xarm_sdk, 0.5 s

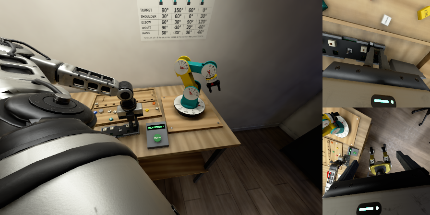R 402 -40 536, 0 0 -100, 0 -100 0, 110. L 250 411 33, 0 0 -100, 83 -56 0, 14. Base. Head 45 43. Camera 99 59 483, 52 52 -68, 71 -71 0
right.set_servo_cartesian([401.7, -40.5, 536.0, -180.0, 0.0, 0.0])
right.set_gripper_position(850)
left.set_servo_cartesian([249.7, 411.2, 33.2, 180.0, -0.3, 56.2])
left.set_gripper_position(112)
base.move(0.0, 0.0, 0.0)
head.move(44.9, 43.0)

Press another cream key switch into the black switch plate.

right.set_servo_cartesian([401.6, -40.6, 535.9, -179.9, 0.0, 0.0])
left.set_servo_cartesian([249.8, 411.1, 36.3, 180.0, -0.2, 56.2])
left.set_gripper_position(228)
base.move(-0.1, 0.0, 0.0)
